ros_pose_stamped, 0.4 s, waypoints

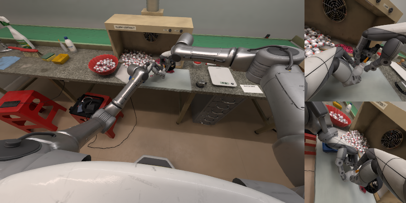R 752 7 836, 0 -1 -100, 67 74 -1, 6, tips 16 34 134, 17 65 135, 7 47 72, -11 44 63. L 753 13 799, 7 -85 -52, -100 -8 0, 15, tips 15 -28 134, 17 -69 136, 7 -48 67, -11 -47 60. Camera 128 10 1292, 58 8 -81, 13 -99 0
right_pose: {position: {x: 0.7516, y: 0.0067, z: 0.8362}, orientation: {x: 0.361, y: 0.932, z: -0.006, w: 0.003}}
right_gripper: {position: 0.0064}
right_thumb: {thumb_x: 0.0158, thumb_y: 0.0337, thumb_z: 0.1340}
right_index: {index_x: 0.0172, index_y: 0.0652, index_z: 0.1354}
right_middle: {middle_x: 0.0068, middle_y: 0.0474, middle_z: 0.0721}
right_ring: {ring_x: -0.0106, ring_y: 0.0439, ring_z: 0.0634}
left_pose: {position: {x: 0.7530, y: 0.0127, z: 0.7988}, orientation: {x: 0.641, y: -0.589, z: 0.363, w: 0.332}}
left_gripper: {position: 0.0147}
left_thumb: {thumb_x: 0.0148, thumb_y: -0.0277, thumb_z: 0.1340}
left_index: {index_x: 0.0167, index_y: -0.0691, index_z: 0.1356}
left_middle: {middle_x: 0.0072, middle_y: -0.0481, middle_z: 0.0673}
left_ring: {ring_x: -0.0107, ring_y: -0.0469, ring_z: 0.0603}

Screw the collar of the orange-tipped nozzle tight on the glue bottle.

right_pose: {position: {x: 0.7517, y: 0.0077, z: 0.8361}, orientation: {x: 0.691, y: 0.723, z: -0.001, w: 0.003}}
right_gripper: {position: 0.0000}
right_thumb: {thumb_x: 0.0173, thumb_y: 0.0525, thumb_z: 0.1280}
right_index: {index_x: 0.0200, index_y: 0.0464, index_z: 0.1284}
right_middle: {middle_x: 0.0068, middle_y: 0.0479, middle_z: 0.0682}
right_ring: {ring_x: -0.0106, ring_y: 0.0447, ring_z: 0.0614}
left_pose: {position: {x: 0.7533, y: 0.0126, z: 0.7987}, orientation: {x: 0.641, y: -0.589, z: 0.363, w: 0.332}}
left_gripper: {position: 0.0000}
left_thumb: {thumb_x: 0.0138, thumb_y: -0.0482, thumb_z: 0.1290}
left_index: {index_x: 0.0198, index_y: -0.0508, index_z: 0.1294}
left_middle: {middle_x: 0.0072, middle_y: -0.0482, middle_z: 0.0673}
left_ring: {ring_x: -0.0107, ring_y: -0.0470, ring_z: 0.0604}
